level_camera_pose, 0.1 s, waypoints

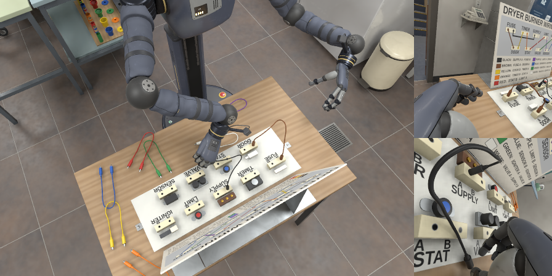R -66 1100 477, -48 87 8, -15 0 -99, 9, tips 15 30 124, 15 64 125, 6 43 74, -10 40 66, -21 39 60. L 380 991 690, -76 59 -27, -27 9 96, 96, tips 15 12 123, 21 -106 124, 4 -106 125, -13 -107 122, -28 -104 102. Camera 1131, -4 89 46, 100 4 0
R483775369452587508485500401009t500500500i500500500m500500500r500500500l500500500 L595748422424559473473509596096t500500500i500500500m500500500r500500500l500500500

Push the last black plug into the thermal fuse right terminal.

R483775369453588507485501401009 L595748423424559474473508596096
